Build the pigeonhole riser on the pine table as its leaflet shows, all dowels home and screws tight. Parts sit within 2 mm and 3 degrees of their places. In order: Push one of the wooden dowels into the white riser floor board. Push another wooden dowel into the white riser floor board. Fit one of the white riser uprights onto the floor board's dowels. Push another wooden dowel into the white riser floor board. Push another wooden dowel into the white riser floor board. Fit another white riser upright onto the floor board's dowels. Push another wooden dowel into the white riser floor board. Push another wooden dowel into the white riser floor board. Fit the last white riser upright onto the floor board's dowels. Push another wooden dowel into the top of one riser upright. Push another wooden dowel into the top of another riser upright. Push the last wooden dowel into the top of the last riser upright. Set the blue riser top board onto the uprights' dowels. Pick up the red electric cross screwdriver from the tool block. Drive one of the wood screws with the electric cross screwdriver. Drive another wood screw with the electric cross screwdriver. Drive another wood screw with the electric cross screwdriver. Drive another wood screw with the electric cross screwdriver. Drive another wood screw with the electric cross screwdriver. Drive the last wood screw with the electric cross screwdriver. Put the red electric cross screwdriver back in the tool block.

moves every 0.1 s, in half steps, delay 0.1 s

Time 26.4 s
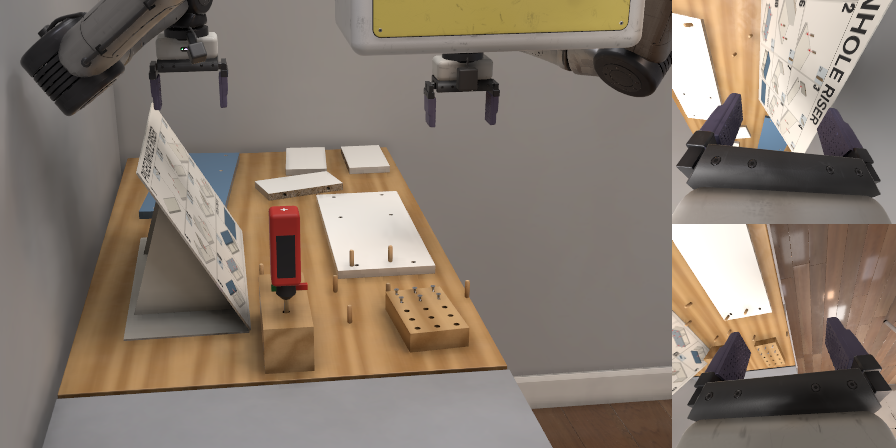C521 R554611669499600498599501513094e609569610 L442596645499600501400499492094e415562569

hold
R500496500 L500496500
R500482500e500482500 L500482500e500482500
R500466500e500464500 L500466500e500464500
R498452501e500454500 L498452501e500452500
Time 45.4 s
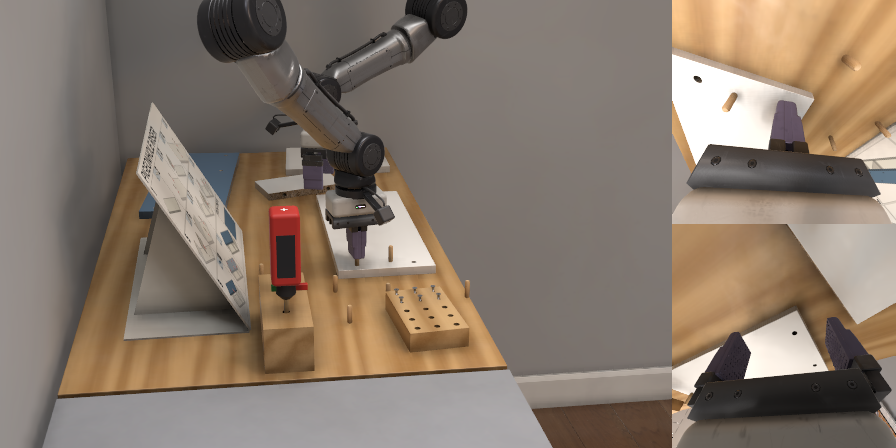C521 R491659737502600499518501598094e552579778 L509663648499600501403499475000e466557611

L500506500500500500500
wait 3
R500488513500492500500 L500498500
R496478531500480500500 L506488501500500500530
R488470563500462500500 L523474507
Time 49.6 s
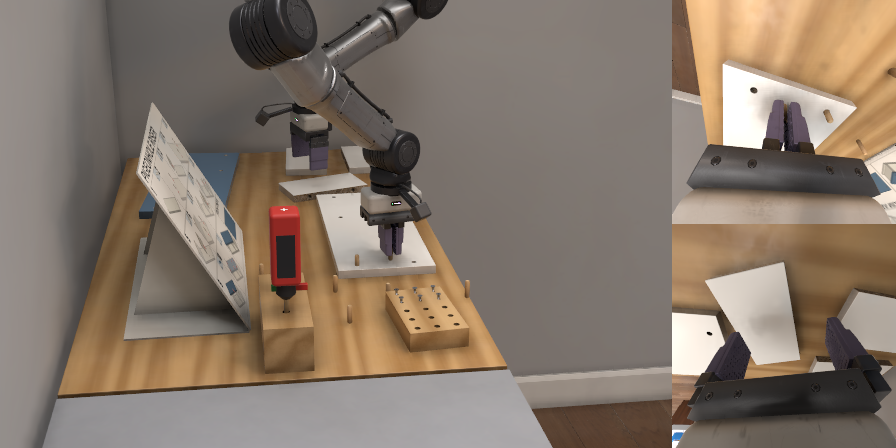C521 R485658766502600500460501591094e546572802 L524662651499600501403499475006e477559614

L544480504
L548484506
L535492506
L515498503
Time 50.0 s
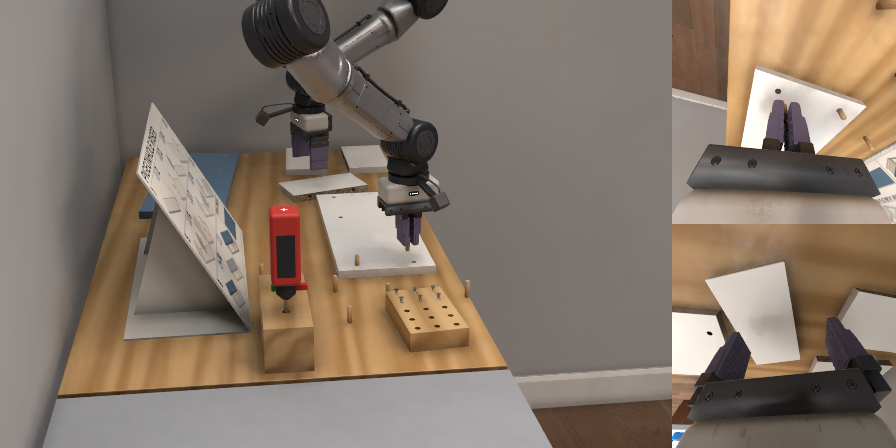C521 R485658766502600500460501591094e546572802 L532659652499600501403499475006e482558614

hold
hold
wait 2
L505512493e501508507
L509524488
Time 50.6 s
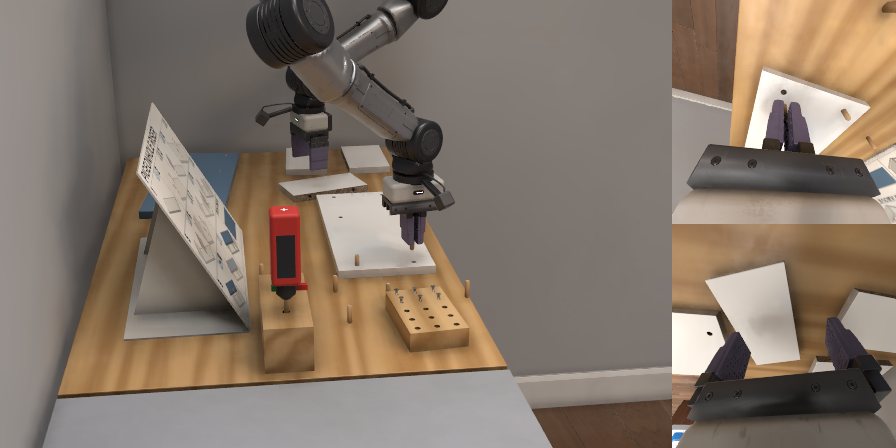C521 R485658766502600500460501591094e546572802 L533659652499600501403499475006e483559614

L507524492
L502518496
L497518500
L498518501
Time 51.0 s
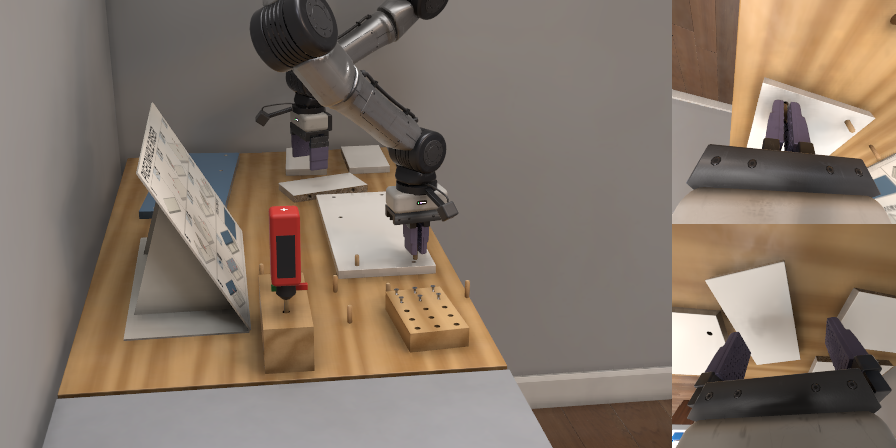C521 R485658766502600500460501591094e546572802 L534663650499600501403499475006e485560616

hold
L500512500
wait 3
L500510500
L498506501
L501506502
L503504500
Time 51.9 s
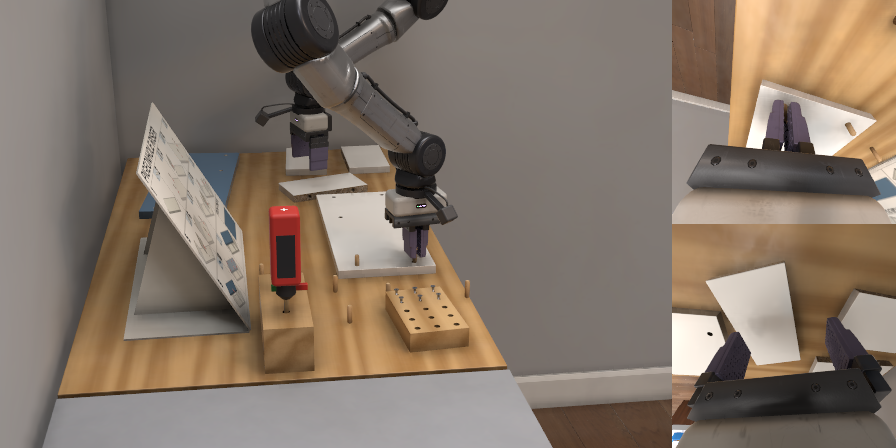C521 R485658766502600500460501591094e546572802 L534664650499600501403499475006e485561617

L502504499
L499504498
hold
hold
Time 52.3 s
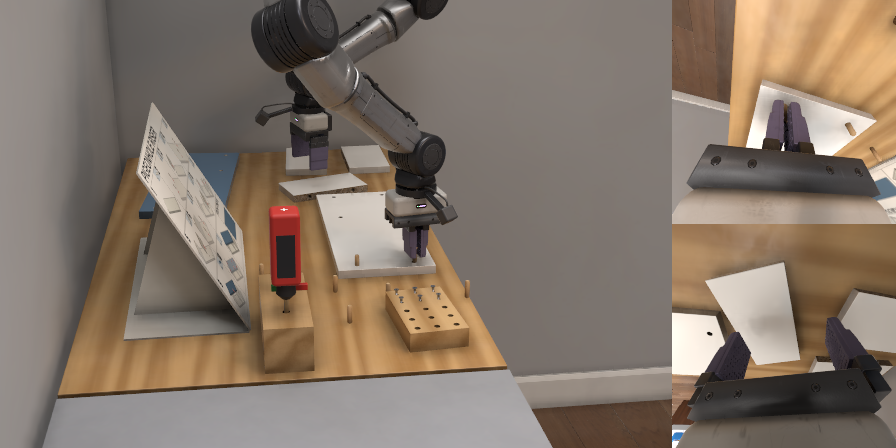C521 R485658766502600500460501591094e546572802 L534664650499600501403499475006e485561617

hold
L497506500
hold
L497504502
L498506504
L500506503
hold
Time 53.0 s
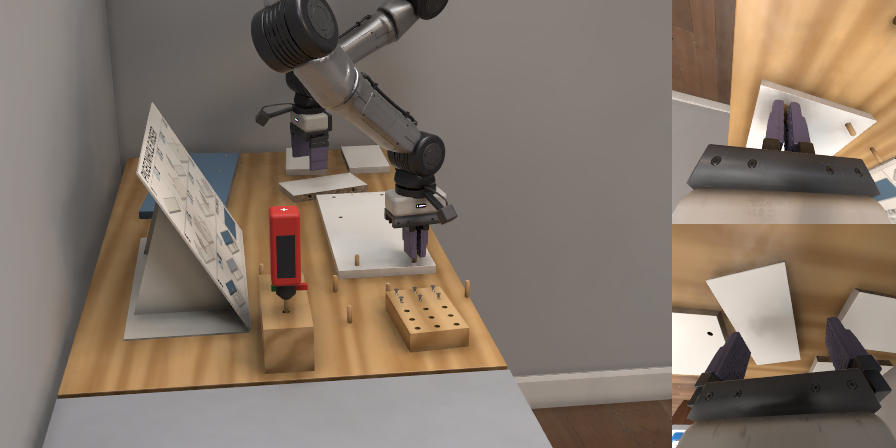C521 R485658766502600500460501591094e546572802 L534664650499600500403499475006e485561617

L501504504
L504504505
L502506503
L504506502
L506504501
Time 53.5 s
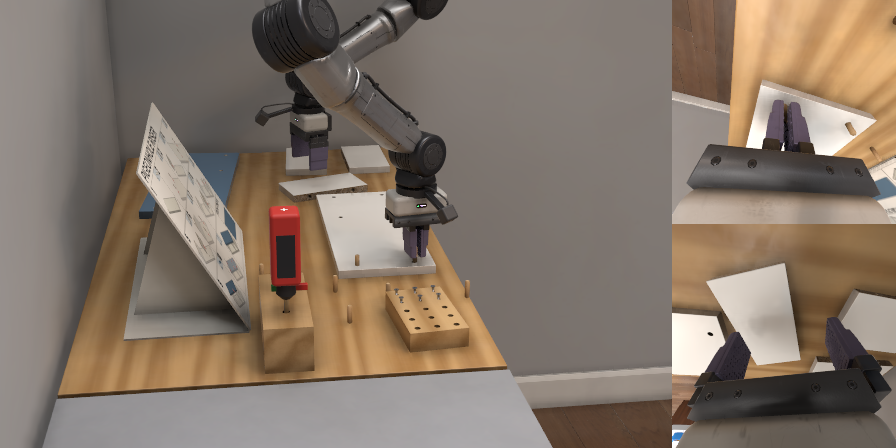C521 R484658766502600500460501591094e546572802 L534664651499600500403499475006e485561617

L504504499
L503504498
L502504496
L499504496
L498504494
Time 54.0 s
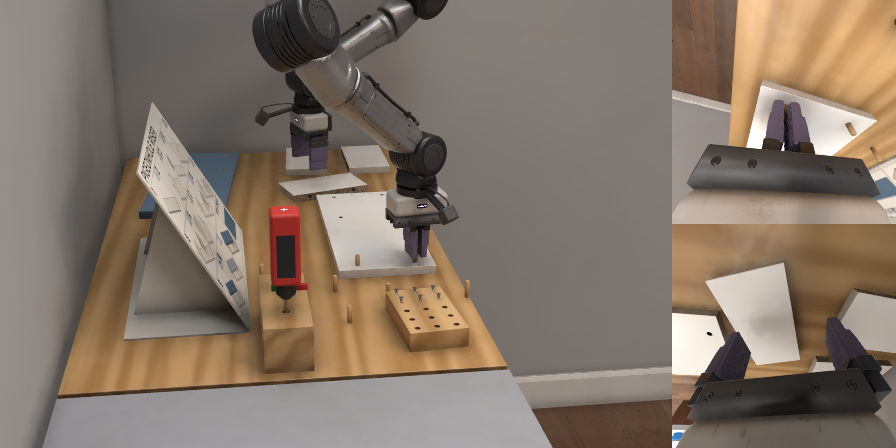C521 R484658766502600500460501591094e546572802 L534664650499600501403499475006e485561617

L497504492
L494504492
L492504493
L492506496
